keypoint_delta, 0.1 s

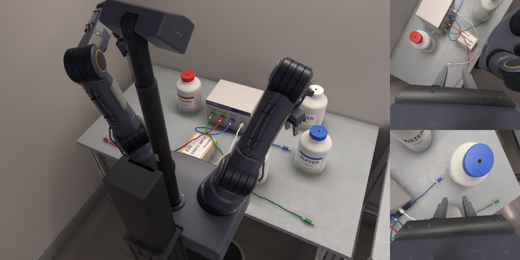R 314 960 868, 19 98 -1, 49 -10 -87, 36. L -256 721 1038, 32 95 -2, -5 0 -100, 36. Base. Camera 1176, -5 73 68, 100 7 0

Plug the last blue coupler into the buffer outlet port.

R499522513513499500496500492 L500500500 B500500500
